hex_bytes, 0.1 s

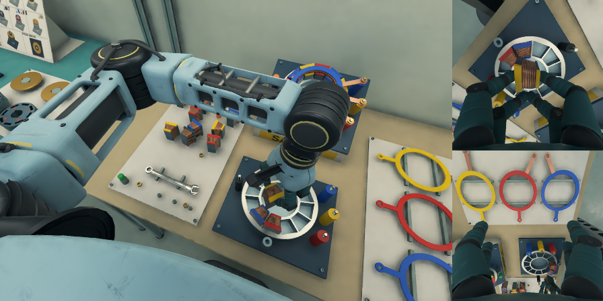R 449 313 136, 0 100 0, -38 0 -93, 112, tips 19 -66 131, 19 66 131, -19 66 131, -19 -66 131. L 115 420 180, 1 100 -1, -44 1 90, 26, tips 19 21 130, 19 -22 131, -19 -5 130, -19 5 130. Base. Camera 1443, 0 83 55, 100 0 0

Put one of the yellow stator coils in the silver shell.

8008008008008008000008008008008008008008008008008008008007B176580C8028018C7E69800800800800800800800800800800800800800800800
